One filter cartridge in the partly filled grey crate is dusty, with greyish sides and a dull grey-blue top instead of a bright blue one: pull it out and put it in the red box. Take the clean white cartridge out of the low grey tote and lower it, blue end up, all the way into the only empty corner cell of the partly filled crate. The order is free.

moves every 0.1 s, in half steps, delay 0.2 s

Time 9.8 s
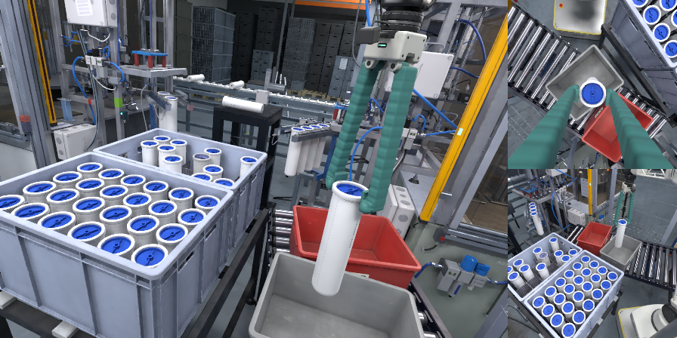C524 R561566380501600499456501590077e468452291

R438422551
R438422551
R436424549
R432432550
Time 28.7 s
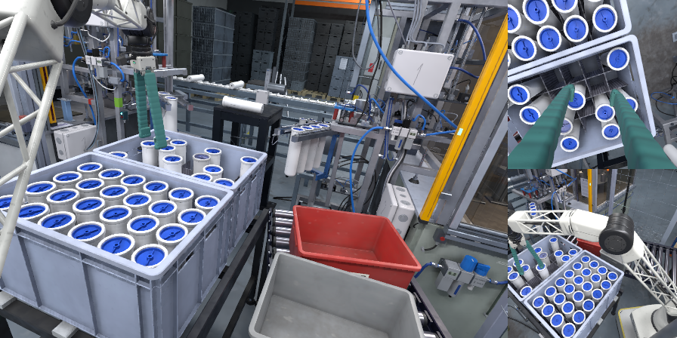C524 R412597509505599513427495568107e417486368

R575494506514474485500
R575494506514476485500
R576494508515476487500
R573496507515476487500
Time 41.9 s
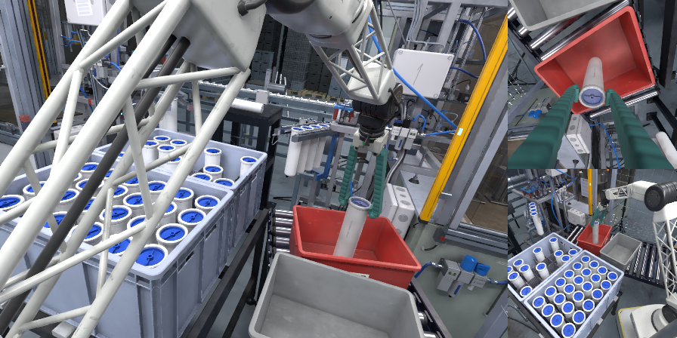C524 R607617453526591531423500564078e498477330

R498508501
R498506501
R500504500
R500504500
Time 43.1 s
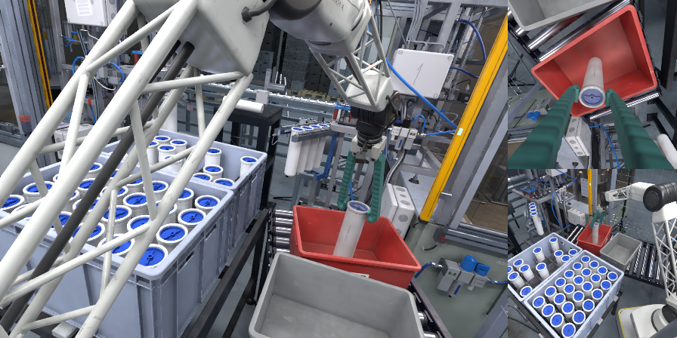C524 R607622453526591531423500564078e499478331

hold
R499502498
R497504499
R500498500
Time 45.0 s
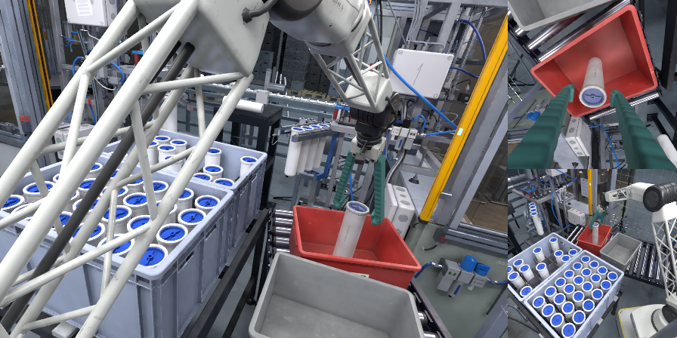C524 R607622453526591531423500564108e499479332

hold
hold
hold
R498500501
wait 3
R499490496500500500540
R496482493500500500540
R491470490500500500540
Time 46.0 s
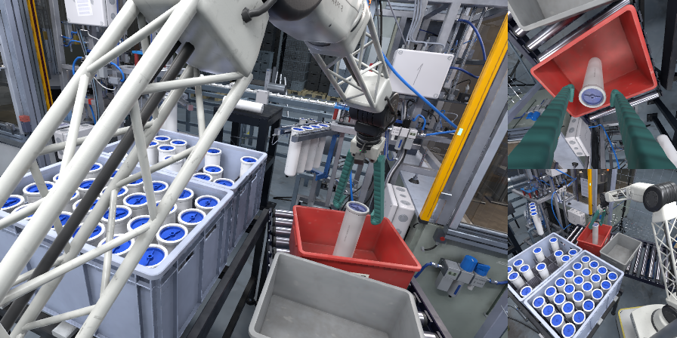C524 R607622453526591531423500564108e499479332

R490462486500500500540
R485448484500500500539
R481438481
R478426477
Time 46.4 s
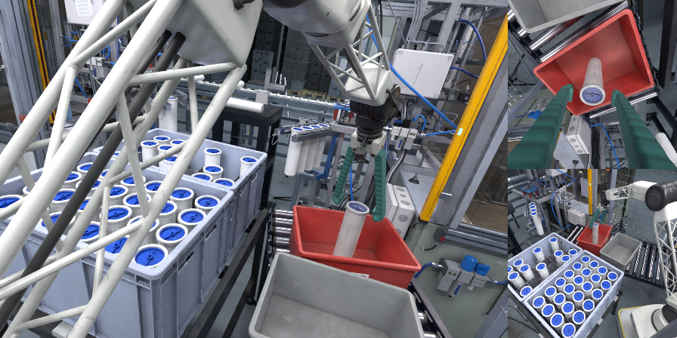C524 R605616451526591532423500564118e496476329

R477418474
R477414472
R478416471
R480422470
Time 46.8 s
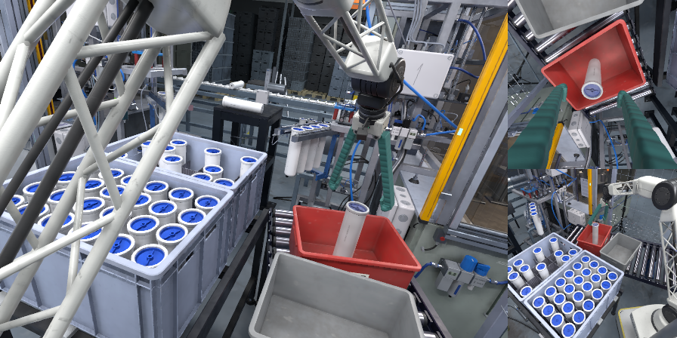C524 R601601446527591532423500564150e489469321

R482432474
R483442478
R486456483
R490466488
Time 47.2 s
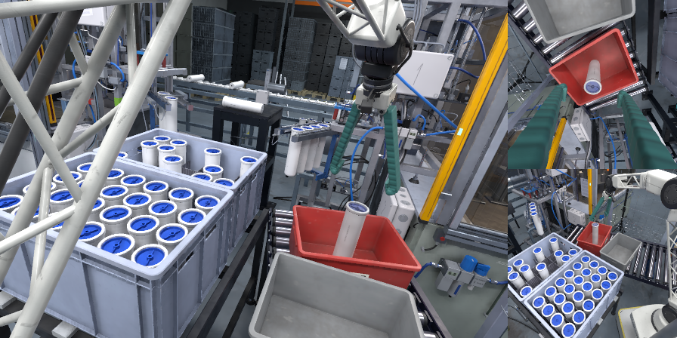C524 R596584440527591532423500564150e483464314

R493478492
hold
hold
hold
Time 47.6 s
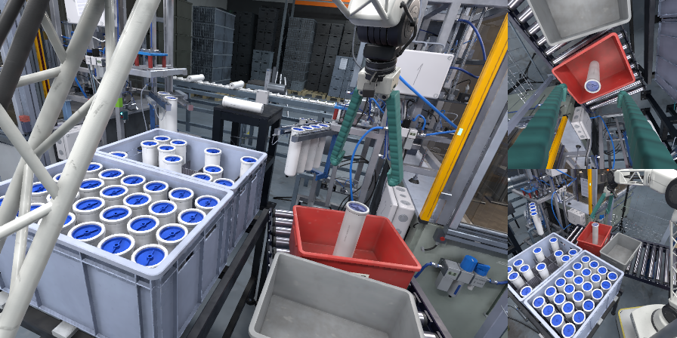C524 R594577438526591532423500564150e480461310

hold
hold
hold
hold
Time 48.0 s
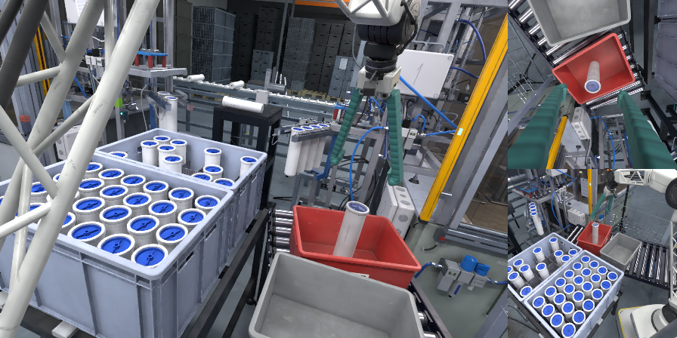C524 R594577437526591531423500564150e480461310

hold
hold
hold
hold
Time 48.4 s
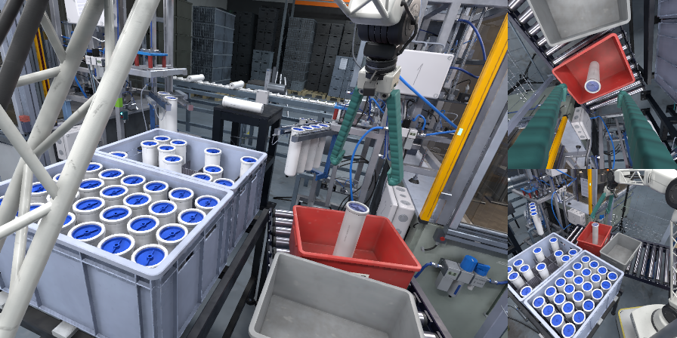C524 R594577437526591531423500564150e480461311

hold
hold
hold
hold
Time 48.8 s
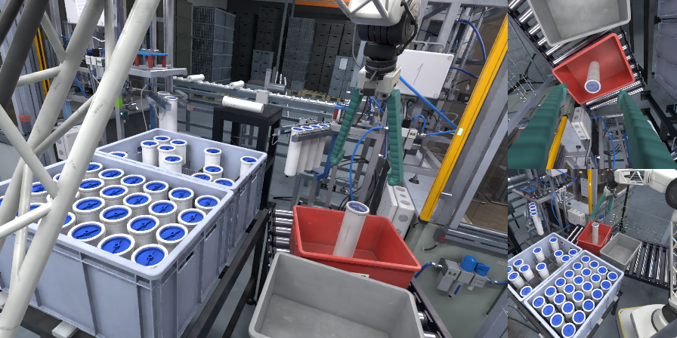C524 R594577437526591531423500564150e480461311

done
